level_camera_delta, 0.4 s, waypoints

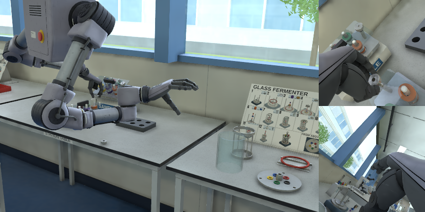R 109 322 1243, 86 50 -11, 50 -87 -6, 96, tips 15 -12 123, 26 105 124, 5 106 125, -16 106 122, -40 102 103. L -355 490 1936, 2 100 0, -79 2 -61, 18, tips 15 -31 124, 22 -67 125, 5 -62 124, -12 -43 56, -28 -40 51. Base. Camera 1425, 1 27 96, 100 -3 0

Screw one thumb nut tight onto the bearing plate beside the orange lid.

R500500500t500500500i500500500m500500500r500500500l500500500 L498510499500500499485t503477492i499516495m500508497r500501500l500500500 B500500500
